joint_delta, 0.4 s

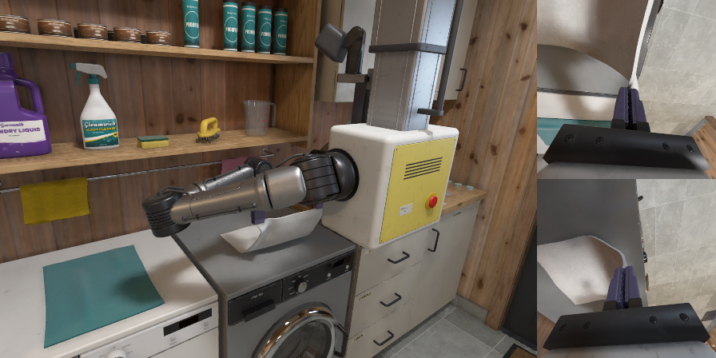R joints 103 27 -115 133 -91 68 13, 323 -80 194, -7 0 -100, -100 0 7, 3. L joints 62 51 -71 138 80 -101 -7, 332 191 194, -7 0 -100, -100 1 7, 2. Torso joints 418. Base. Camera -472 722 653, 78 -55 -31, -57 -82 4

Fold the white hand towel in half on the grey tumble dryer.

R462508513339596518315497 L514452499327534494383498
